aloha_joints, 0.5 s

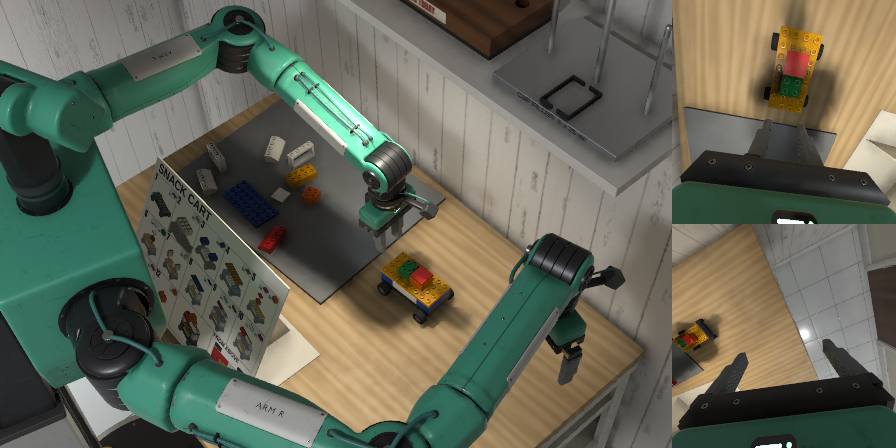R joints 96 55 -93 83 -87 93 -152, 655 -413 321, 0 0 -100, 0 -100 0, 110. L joints 85 16 -107 84 87 -72 -1, 609 24 123, 0 1 -100, -94 -35 0, 36. Torso joints 728. Base. Camera 116 -1002 1580, 22 59 -78, 90 -42 -6
[1.490, 0.285, -1.862, 1.465, 1.516, -1.252, -0.016, 0.32, 1.682, 0.962, -1.622, 1.451, -1.514, 1.616, -2.653, 1.00, 0.728, 0.000, 0.000, 0.000]

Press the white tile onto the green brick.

[1.524, 0.570, -1.899, 1.744, 1.467, -1.236, 0.029, 0.32, 1.681, 0.963, -1.623, 1.450, -1.515, 1.615, -2.655, 1.00, 0.728, 0.000, 0.000, 0.000]
